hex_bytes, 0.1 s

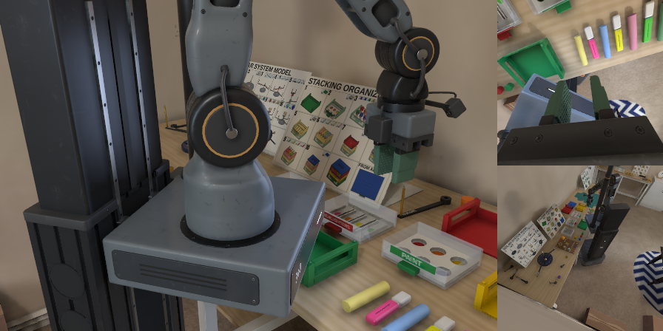R 227 277 667, 0 100 0, 45 0 -89, 30. Base. Camera 1285, -1 37 93, 100 2 0

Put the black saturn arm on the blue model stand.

800800800800800800AED831800802
